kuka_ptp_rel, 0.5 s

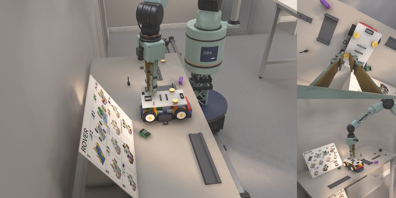R joints 32 47 77 0 56 -139, 814 -483 125, 0 0 -100, 95 30 0, 23. Torso joints 104. Base. Camera 1847 -574 798, -81 6 -58, 9 100 -3

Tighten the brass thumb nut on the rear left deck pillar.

PTP_REL {A1 0.01, A2 0.02, A3 -0.03, A4 0.01, A5 0.06, A6 44.60}
GRIP(9.6)
